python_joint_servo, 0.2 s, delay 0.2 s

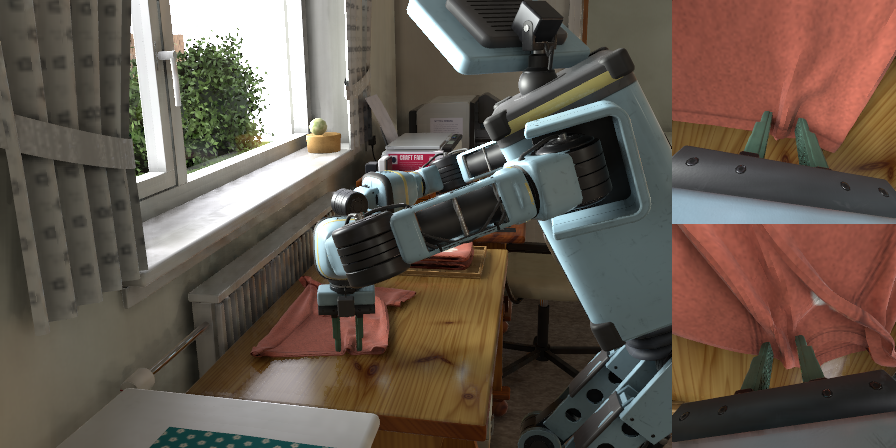R joints 90 35 -77 85 68 -85 -65, 550 -213 15, 1 0 -100, 92 39 1, 30. L joints 101 32 -98 101 73 -76 -5, 468 129 15, 0 -1 -100, -97 -23 0, 31. Torso joints 397. Base. Camera 123 1335 586, 28 -93 -25, -96 -27 -5
right.servo_j([1.574, 0.619, -1.343, 1.484, 1.189, -1.476, -1.131])
right.gripper.move(0.030)
left.servo_j([1.765, 0.566, -1.703, 1.769, 1.274, -1.335, -0.082])
left.gripper.move(0.031)
torso.move(0.397)
base.move(0.000, 0.000, 0.000)

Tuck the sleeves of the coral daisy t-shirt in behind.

right.servo_j([1.572, 0.614, -1.345, 1.474, 1.188, -1.476, -1.135])
right.gripper.move(0.027)
left.servo_j([1.760, 0.567, -1.705, 1.767, 1.268, -1.329, -0.083])
left.gripper.move(0.027)
